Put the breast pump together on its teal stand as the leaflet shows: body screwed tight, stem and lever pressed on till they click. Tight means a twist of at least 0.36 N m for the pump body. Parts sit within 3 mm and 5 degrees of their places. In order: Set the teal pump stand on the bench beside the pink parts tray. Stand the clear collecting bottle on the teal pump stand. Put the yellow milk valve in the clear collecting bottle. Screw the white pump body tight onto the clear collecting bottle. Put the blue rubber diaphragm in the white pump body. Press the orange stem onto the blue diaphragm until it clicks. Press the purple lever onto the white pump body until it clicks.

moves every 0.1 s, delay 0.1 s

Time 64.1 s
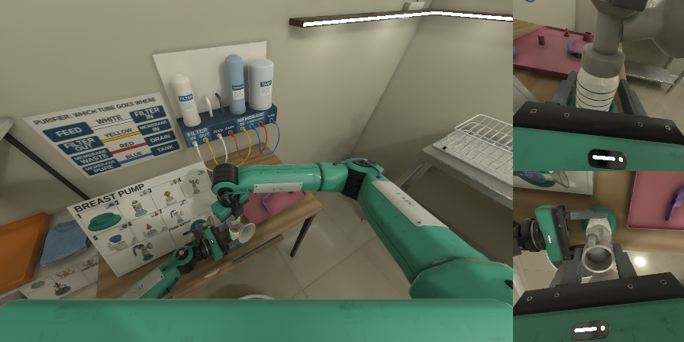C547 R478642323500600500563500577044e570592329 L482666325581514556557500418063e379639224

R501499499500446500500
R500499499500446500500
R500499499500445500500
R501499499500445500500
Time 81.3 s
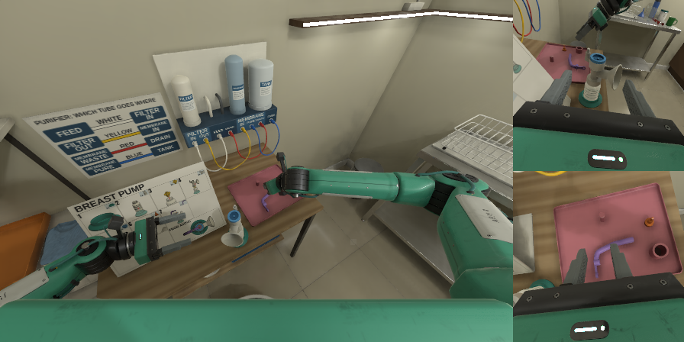C547 R513644366469577555587500549036e619587312 L446625308588521542543500410080e345592211

R528526539501507500500
R528528539501506500500e497506499
R526528537501505500503
R522524531
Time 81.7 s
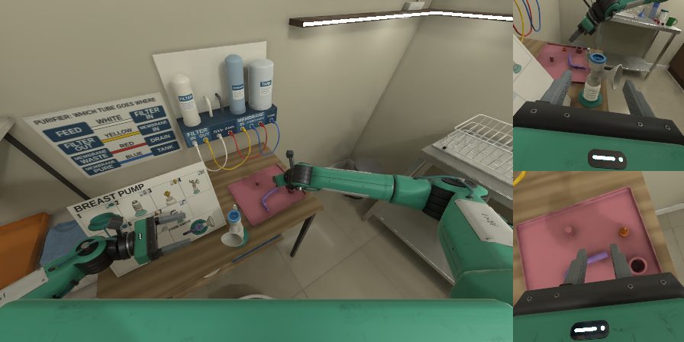C547 R525655383475577559592500539036e619590310 L446625308588521542543500410080e345592211

R517519524500501500495
R510512515
R505506508
R503502503
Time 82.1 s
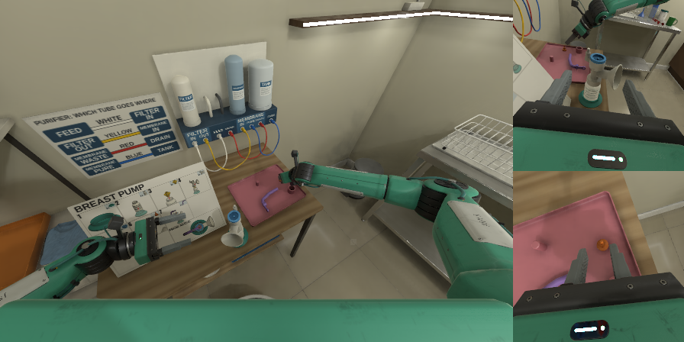C547 R532664394476577559593500537034e617593310 L446625308588521542543500410080e345592211

hold
hold
hold
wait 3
R498506504
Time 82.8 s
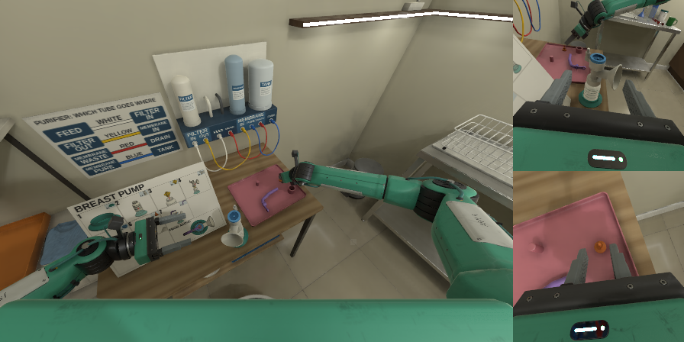C547 R533665395476577560593500537034e617593310 L446625308588520542543500410080e345592211

R496513509
R496517510
R496515509e488505506
R498511506
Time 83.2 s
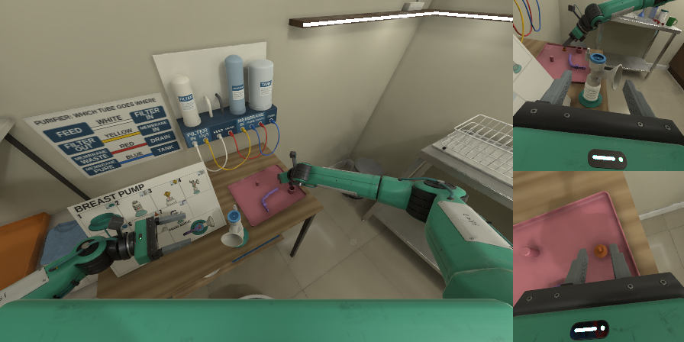C547 R531670398476577559593500537034e613595312 L446625308588521542543500410080e345592211

R499506504
R500503502
R500502501
hold
